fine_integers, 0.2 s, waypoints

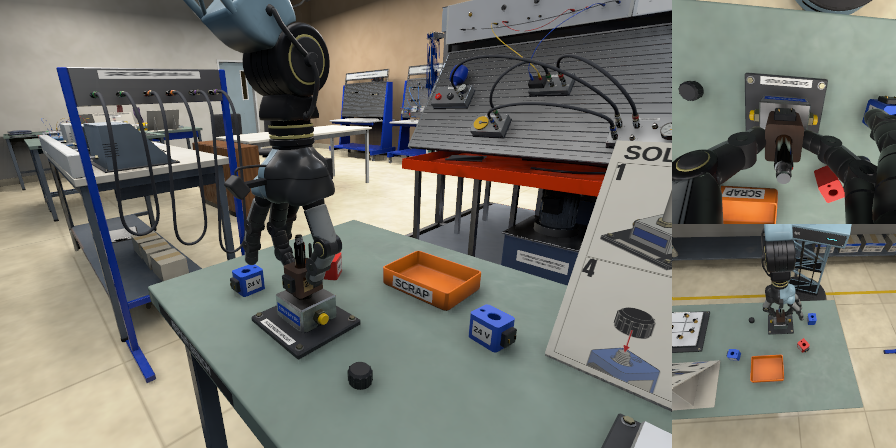R 700 0 900, 0 0 -100, -36 93 0, 33, tips 0 -29 175, 30 95 176, 0 27 177, -30 94 176. Camera 574 -483 1135, 34 88 -33, 93 -37 -4
70008,41,90024,5717,-30890,-18,3276,0,-2941,17515,3034,9523,17598,0,2665,17721,-3034,9444,17618

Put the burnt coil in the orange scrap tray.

69855,-72,90524,5717,-30891,-15,1853,0,272,16250,3034,9472,17630,0,-1844,15435,-3034,9405,17631
